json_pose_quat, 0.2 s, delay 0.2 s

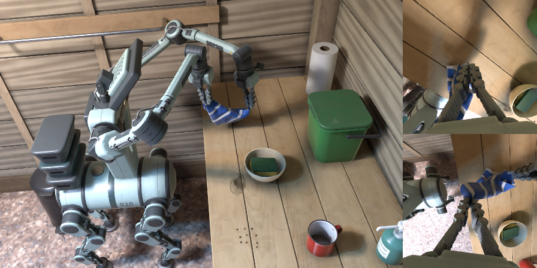R 466 -36 1041, 11 19 -98, 93 -37 3, 6. L 645 15 962, 14 3 -99, 75 -66 9, 2. Camera 454 -1218 1935, -1 74 -67, 100 -4 -7
{"right": {"position": [0.466, -0.036, 1.041], "rotation": [0.049, -0.821, -0.560, -0.099], "gripper": 0.006}, "left": {"position": [0.645, 0.015, 0.962], "rotation": [0.014, 0.908, 0.413, 0.072], "gripper": 0.002}}

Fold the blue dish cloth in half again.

{"right": {"position": [0.472, -0.002, 1.062], "rotation": [0.076, -0.793, -0.586, -0.150]}, "left": {"position": [0.676, 0.027, 1.029], "rotation": [0.037, 0.952, 0.282, 0.116], "gripper": 0.000}}
